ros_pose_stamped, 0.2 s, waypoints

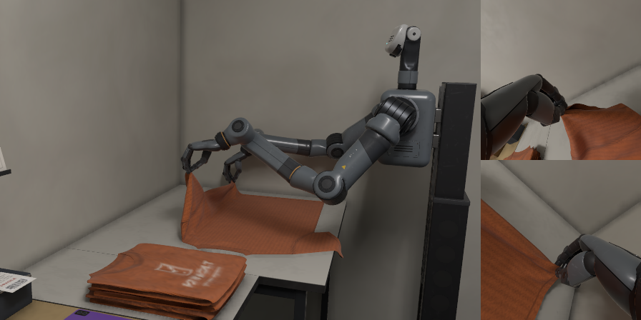R 755 -228 72, -3 -1 -100, 100 10 -3, 0, tips 17 44 121, 25 58 124, 6 61 125, -13 53 121. L 724 288 218, 35 10 -93, -90 -25 -37, 0, tips 16 -49 119, 24 -55 124, 6 -55 124, -13 -51 121. Base. Camera 60 1738 550, 31 -93 -18, -95 -32 3
right_pose: {position: {x: 0.7552, y: -0.2276, z: 0.0716}, orientation: {x: -0.672, y: -0.740, z: 0.012, w: 0.007}}
right_gripper: {position: 0.0000}
right_thumb: {thumb_x: 0.0173, thumb_y: 0.0436, thumb_z: 0.1206}
right_index: {index_x: 0.0245, index_y: 0.0583, index_z: 0.1244}
right_middle: {middle_x: 0.0056, middle_y: 0.0608, middle_z: 0.1251}
right_ring: {ring_x: -0.0131, ring_y: 0.0534, ring_z: 0.1212}
left_pose: {position: {x: 0.7237, y: 0.2882, z: 0.2183}, orientation: {x: -0.782, y: 0.594, z: -0.113, w: 0.150}}
left_gripper: {position: 0.0000}
left_thumb: {thumb_x: 0.0161, thumb_y: -0.0493, thumb_z: 0.1189}
left_index: {index_x: 0.0242, index_y: -0.0547, index_z: 0.1238}
left_middle: {middle_x: 0.0056, middle_y: -0.0548, middle_z: 0.1237}
left_ring: {ring_x: -0.0129, ring_y: -0.0509, ring_z: 0.1211}
base: {forward: 0.0000, left: 0.0000, turn_left: 0.000}

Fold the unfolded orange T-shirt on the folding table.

right_pose: {position: {x: 0.7554, y: -0.2276, z: 0.0717}, orientation: {x: -0.672, y: -0.740, z: 0.012, w: 0.006}}
right_thumb: {thumb_x: 0.0205, thumb_y: 0.0643, thumb_z: 0.1104}
right_index: {index_x: 0.0235, index_y: 0.0415, index_z: 0.1174}
right_middle: {middle_x: 0.0056, middle_y: 0.0503, middle_z: 0.1206}
right_ring: {ring_x: -0.0132, ring_y: 0.0533, ring_z: 0.1213}
left_pose: {position: {x: 0.7239, y: 0.2879, z: 0.2189}, orientation: {x: -0.782, y: 0.594, z: -0.112, w: 0.149}}
left_thumb: {thumb_x: 0.0208, thumb_y: -0.0655, thumb_z: 0.1103}
left_index: {index_x: 0.0232, index_y: -0.0401, index_z: 0.1176}
left_middle: {middle_x: 0.0056, middle_y: -0.0484, middle_z: 0.1197}
left_ring: {ring_x: -0.0130, ring_y: -0.0508, ring_z: 0.1211}
base: {forward: -0.0267, left: 0.0000, turn_left: 0.001}
